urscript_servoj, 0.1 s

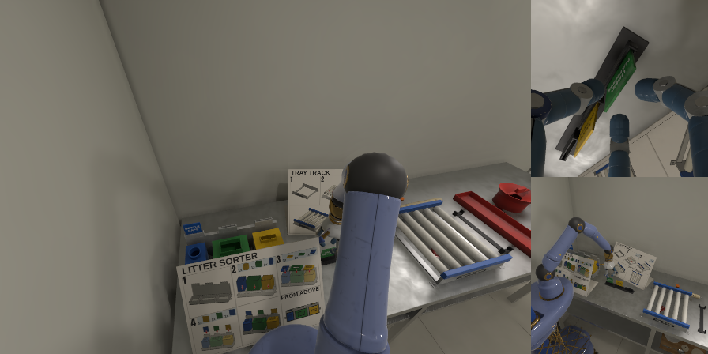R joints 29 37 0 105 0 37 -30, 461 -223 108, 0 0 -100, 100 1 0, 30, tips 0 -23 146, 20 12 147, -20 11 146. Torso joints 590. Base. Camera 24 131 828, 77 -18 -61, -23 -97 0
servoj([0.5018, 0.6537, -0.0055, 1.8398, -0.0012, 0.6463, -0.5160])
rq_move(201)
set_thumb([0.000, -0.023, 0.146])
set_index([0.020, 0.012, 0.147])
set_middle([-0.020, 0.011, 0.146])
set_torso([0.590])
set_base([0.000, 0.000, 0.0000])

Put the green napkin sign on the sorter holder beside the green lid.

servoj([0.5045, 0.6872, -0.0053, 1.8256, -0.0012, 0.6267, -0.5183])
set_middle([-0.020, 0.012, 0.146])
